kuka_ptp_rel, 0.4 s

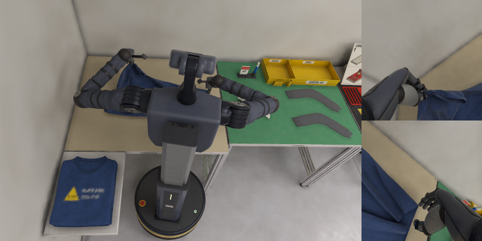R joints 56 45 -79 113 29 -68 65, 518 -136 89, 0 0 -100, 99 16 0, 35, tips 15 22 124, 21 72 125, 4 72 126, -13 72 122, -28 74 109. L joints 19 60 -15 120 36 -74 43, 531 361 215, 16 3 -99, -97 -15 -16, 0, tips 14 -38 125, 21 -52 126, 3 -51 125, -13 -47 122, -28 -49 110. Torso joints 769. Base. Camera -618 9 1338, 57 0 -82, 12 -99 9

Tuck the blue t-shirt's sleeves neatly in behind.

R: PTP_REL {A1 0.50, A2 0.14, A3 0.37, A4 0.33, A5 0.74, A6 -0.48, A7 -0.34}
R: GRIP(35.3)
L: PTP_REL {A1 6.37, A2 -5.09, A3 -3.41, A4 -8.95, A5 -3.49, A6 3.92, A7 -4.38}
